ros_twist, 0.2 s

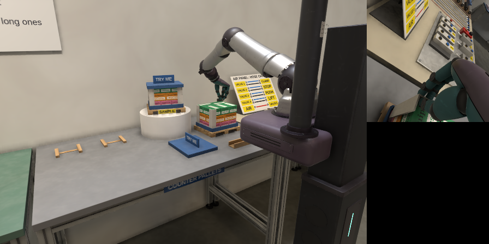R 702 -228 993, -2 -5 -100, -4 -100 5, 0, tips 15 40 124, 23 53 126, 6 53 125, -10 43 56, -22 42 51. Base. Camera -390 695 1275, 82 -48 -29, -51 -86 -3

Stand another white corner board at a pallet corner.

twist: {linear: {x: 0.000, y: -0.006, z: 0.016}, angular: {x: 0.06, y: -0.01, z: 0.00}}
gripper: {position: 0.000}
thumb: {thumb_x: 0.000, thumb_y: 0.000, thumb_z: 0.000}
index: {index_x: 0.000, index_y: 0.000, index_z: 0.000}
middle: {middle_x: 0.000, middle_y: 0.000, middle_z: 0.000}
ring: {ring_x: 0.000, ring_y: 0.000, ring_z: 0.000}
little: {little_x: 0.000, little_y: 0.000, little_z: 0.000}
cmd_vel: {linear: {x: 0.000, y: 0.000}, angular: {z: 0.00}}
